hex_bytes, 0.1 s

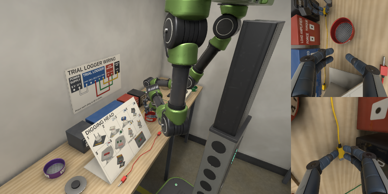R 45 743 1226, -27 94 21, -82 -34 47, 10, tips 0 -10 146, 12 17 146, -12 17 147. L 57 657 983, -24 83 49, 70 50 -51, 30, tips 0 24 145, 12 -23 147, -12 -23 147. Base. Camera 766, 2 47 88, 100 -4 0

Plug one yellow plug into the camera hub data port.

800800800800800800E2B8007E9802800817800800811801800800800800800800C34800800800800800800800800800800800800
